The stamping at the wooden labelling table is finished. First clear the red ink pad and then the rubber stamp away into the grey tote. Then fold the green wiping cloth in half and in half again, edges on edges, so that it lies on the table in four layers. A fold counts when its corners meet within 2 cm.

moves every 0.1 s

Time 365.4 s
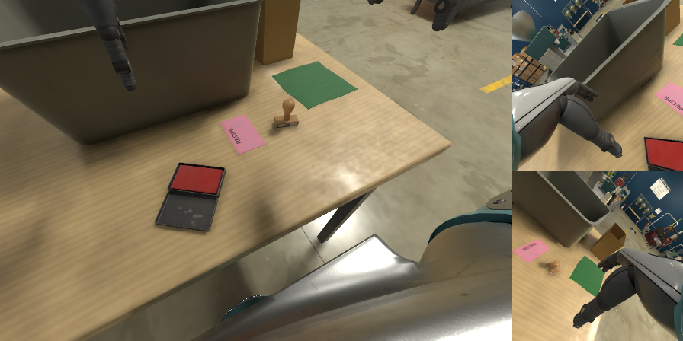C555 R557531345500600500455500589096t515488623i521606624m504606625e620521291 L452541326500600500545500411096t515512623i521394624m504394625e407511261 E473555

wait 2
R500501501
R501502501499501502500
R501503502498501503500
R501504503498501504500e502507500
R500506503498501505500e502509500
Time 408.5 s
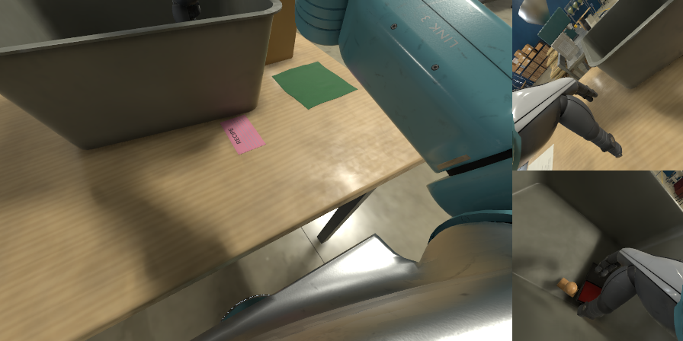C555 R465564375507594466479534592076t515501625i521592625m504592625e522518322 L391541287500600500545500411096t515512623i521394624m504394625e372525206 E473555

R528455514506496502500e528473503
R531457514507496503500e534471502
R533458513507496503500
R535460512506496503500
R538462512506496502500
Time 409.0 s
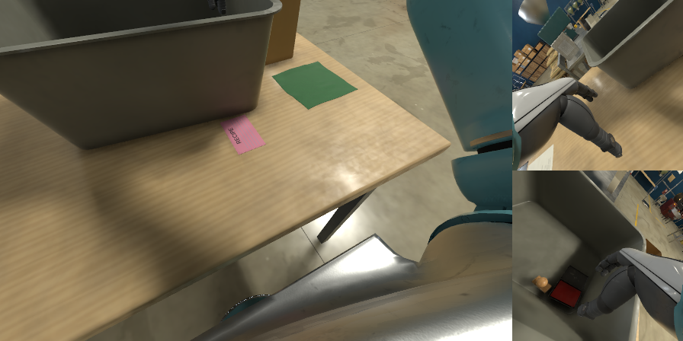C555 R483539383503598479471521593076t515501625i521592625m504592625e540505323 L391541287500600500545500411096t515512623i521394624m504394625e373525206 E473555

R541466513507496502500
R543470513507495503500
R547480514506495503500
R550491515506496502500e545500498
R549506514505495502500e546505498
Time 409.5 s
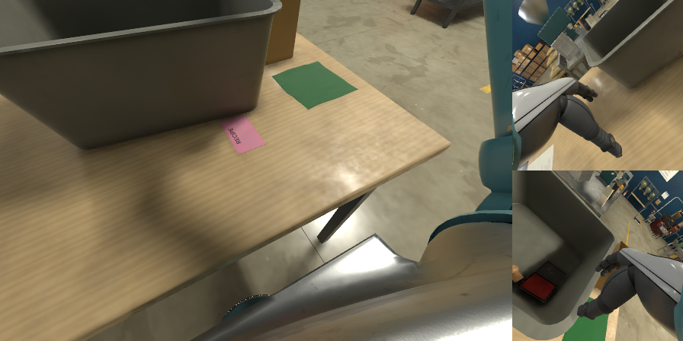C555 R505529390501600491463509592076t515501625i521592625m504592625e561502323 L391541287500600500545500411096t515512623i521394624m504394625e373525206 E473555

R546519512504495501500
R539533510502495501500
R532543508502494500500
R526548506501494500500
R522550503501495500500
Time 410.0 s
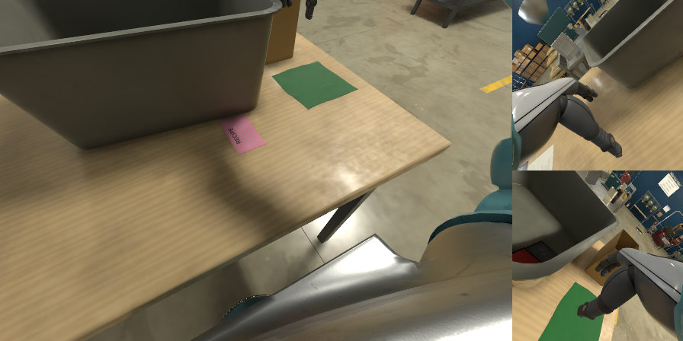C555 R524546395500600496453504588076t515501625i521592625m504592625e582512322 L391541287500600500545500411096t515512623i521394624m504394625e372525206 E473555

R520551502501495500500e524523497
R519552501501495500500e521520496
R517552500501495500500
R516551499501495500500
R514546499501496500500
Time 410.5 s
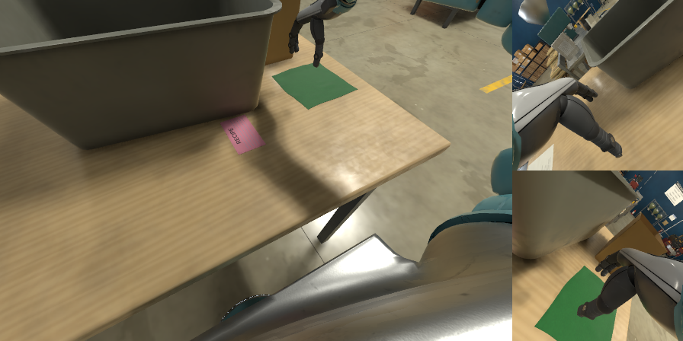C555 R534573395501600498445502584076t515501625i521592625m504592625e593524321 L391541287500600500545500411096t515512623i521394624m504394625e372525206 E473555

R511539499501497500500
R507531499
R504524499
R502516499
R501510500
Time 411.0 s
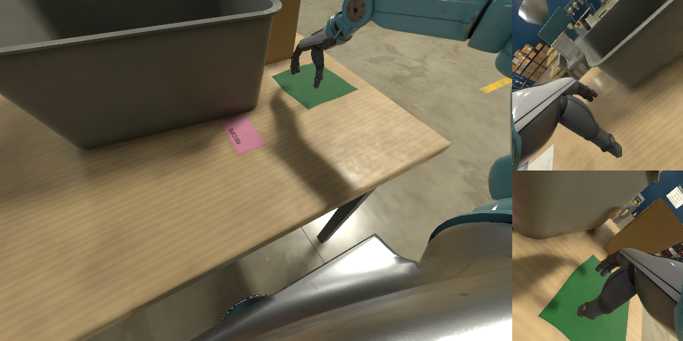C555 R537589395501600499443502582076t515501625i521592625m504592625e595531320 L391541287500600500545500411096t515512623i521394624m504394625e372525206 E473555

R500505500
hold
R500500500
hold
hold
R500501500e500496499 L500499500
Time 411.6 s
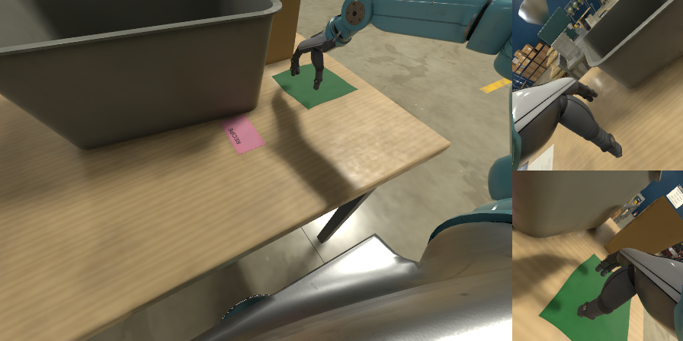C555 R537590395501600499443502582076t515501625i521592625m504592625e595531320 L391541287500600500545500411096t515512623i521394624m504394625e373525206 E473555

Re498493500 L500496500
Re498495500 L500493499e500499503
Re498494500 L500490499e500498504
Re497492500 L500489500e501495503
Re496490500 L500486500e502490501
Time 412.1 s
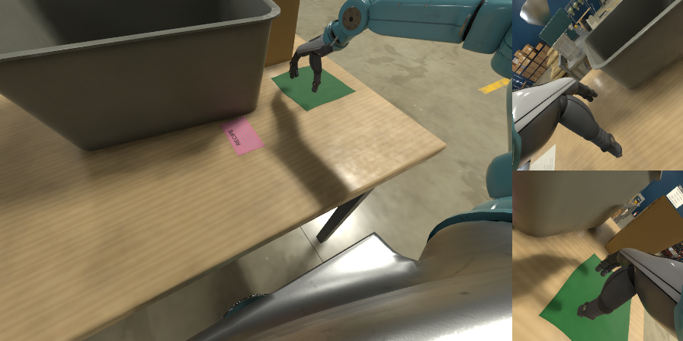C555 R537593396501600498443502582076t515501625i521592625m504592625e594531321 L391540288500600500545500411096t515512623i521394624m504394625e372527208 E473555

Re495489500 L501484500e502487501
R500501500e495489500 L501483500e502485500
Re495490500 L500482500e502486501
Re495490500 L500480500e503485502
Re495489499 L500478500e503484501
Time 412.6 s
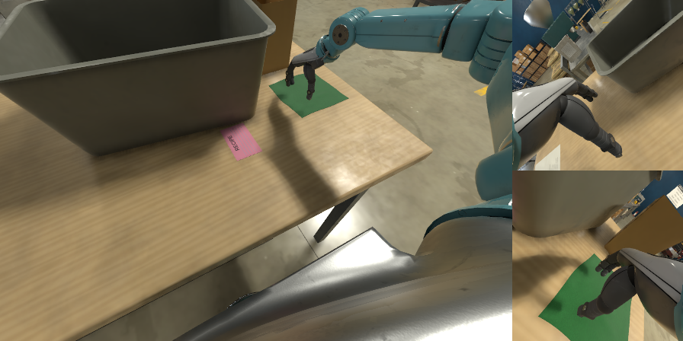C555 R535603399501600498443502582076t515501625i521592625m504592625e590534324 L389540291500600500545500411096t515512623i521394624m504394625e372528212 E473555

Re493489500 L500477500e503482501
Re493488500 L500478500e503481499
R500501500e493489500 L500481500e503482499
Re493490500 L500481500e503483500
Re493491499 L500480501e503482500
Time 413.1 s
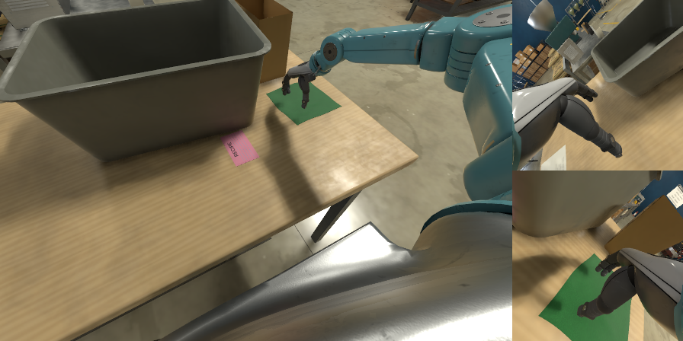C555 R534613403501600498443502582076t515501625i521592625m504592625e584539328 L388539294500600500545500411096t515512623i521394624m504394625e372529216 E473555

Re492491499 L500480500e503481499
Re491491499 L500481500e502481499
R500500500e491491499 L500482500e502481498
Re491493499 L500484501e502482498
Re492494499 L500485501e502485499
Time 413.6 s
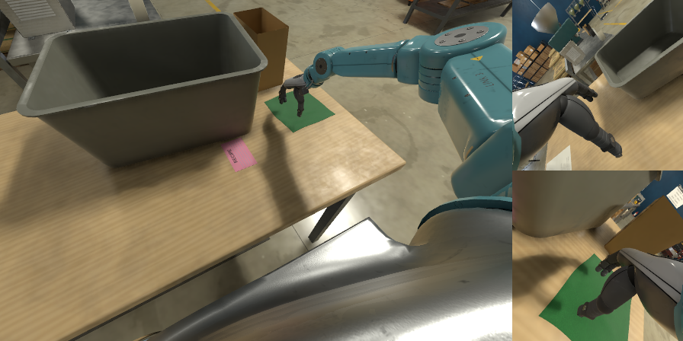C555 R532625406501600498443502582076t515501625i521592625m504592625e578546330 L386541297500600500545500411096t515512623i521394624m504394625e372531219 E473555

Re493495499 L500487501e501488500
R500500500e495497499 L499490500e501491500
Re497498499 L499492500e501493500
R500499500e498498499 L500494500e501496501
Re499499499
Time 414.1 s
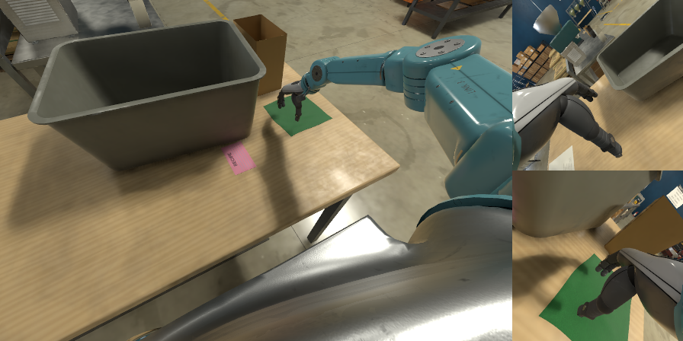C555 R531630407501600499443502582076t515501625i521592625m504592625e575550331 L385541299500600500545500411096t515512623i521394624m504394625e372532220 E473555

hold
hold
hold
hold
R500501500
R500507500502500501500
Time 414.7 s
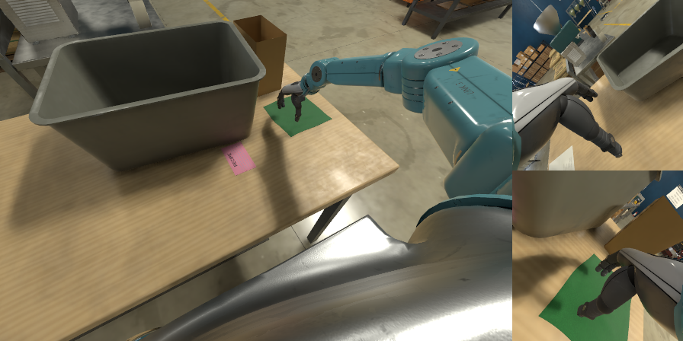C555 R531631407501600499443502582076t515501625i521592625m504592625e575551331 L385542299500600500545500411096t515512623i521394624m504394625e372532220 E473555

R500512501503499502500
R500513501
R500512500
R499509500
R499506500
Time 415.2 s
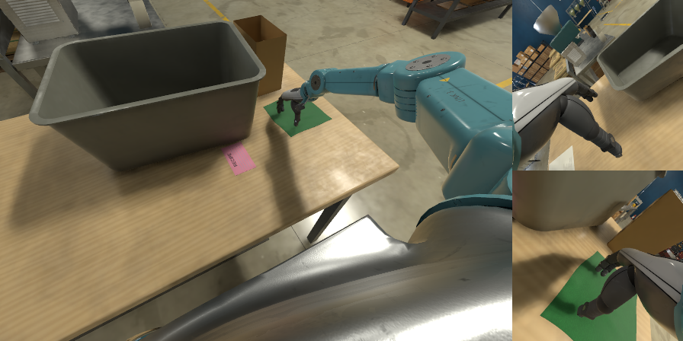C555 R531637407499600501442499582076t515501625i521592625m504592625e573556330 L385542299500600500545500411096t515512623i521394624m504394625e372532220 E473555

R500504500
R500503500
R500503500
R500503500
R500503500
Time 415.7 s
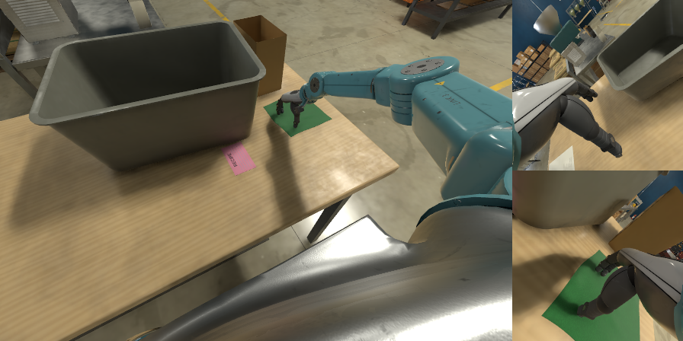C555 R531639407499600501442498582076t515501625i521592625m504592625e573557330 L385542299500600500545500411096t515512623i521394624m504394625e372532220 E473555

R500502500
hold
hold
R500502500
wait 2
R500503500
R500503499
R500503495t500501500
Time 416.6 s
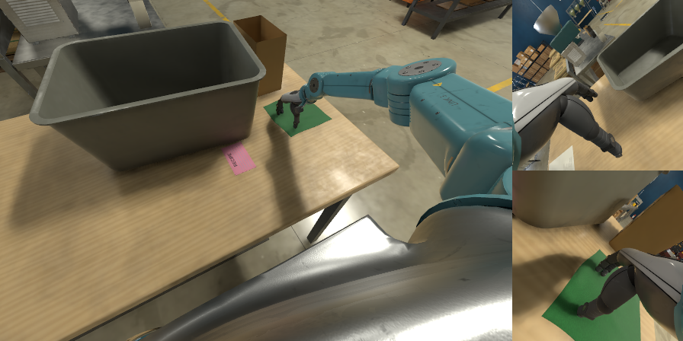C555 R531639407499600501443499582076t515501624i521592625m504592625e572558330 L385542299500600500545500411096t515512623i521394624m504394625e372532220 E473555

R501503491
R501503484500501500500
R502503478
R502503470500501501500
R502504464
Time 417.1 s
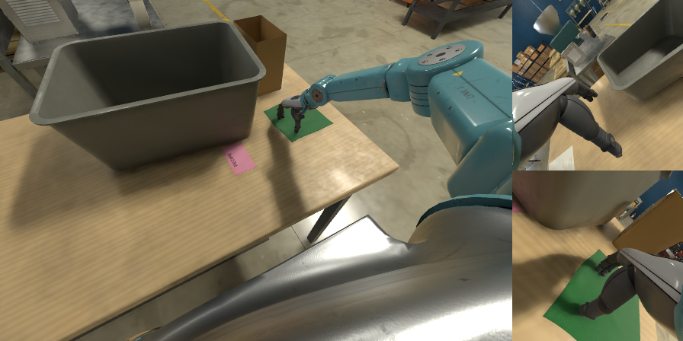C555 R531639400500600501443499582075t514502624i521592625m504592625e579550330 L385542299500600500545500411096t515512623i521394624m504394625e372532220 E473555

R502504457499501501500t502499500
R502504454
R502504454500501500500t503498500
R502504455500502500500
R502504455t503498500
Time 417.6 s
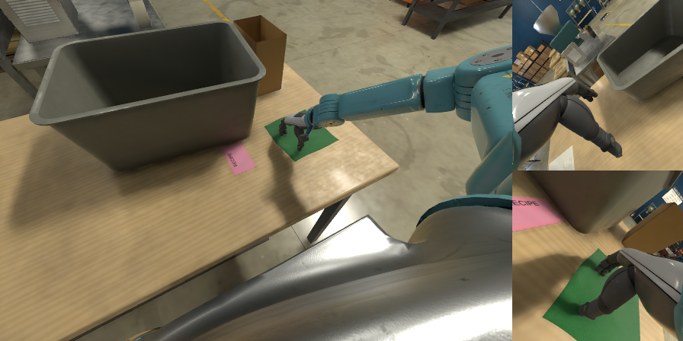C555 R532639376500600501445499584075t514502624i521592625m504592625e594550322 L385542299500600500545500411096t515512623i521394624m504394625e372532220 E473555

R502504455500501501500
R503504454500501501500t503498500
R503504454
R503504454500501500500
R502504454500502500500t503498500
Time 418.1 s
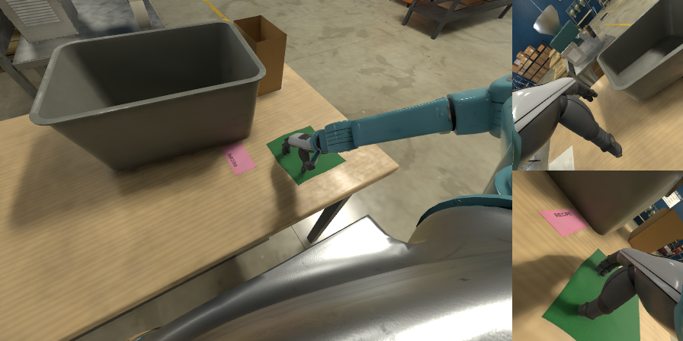C555 R532639356499600501446499584075t515502624i521592625m504592625e605551314 L385542299500600500545500411096t515512623i521394624m504394625e372532220 E473555

R502504454
R500503454500501501500t502497500
R494504455500501501500
R485503459
R474503465
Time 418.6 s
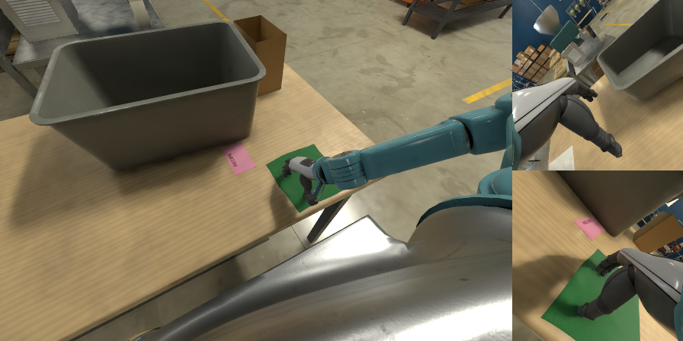C555 R530639331499600501448499585077t515500624i521592625m504592625e607555311 L385542299500600500545500411096t515512623i521394624m504394625e372532220 E473555

R466503471m500501501
R462503476t503500500
R461502478500501500500
R460502479
R459502480t502501500m500502500
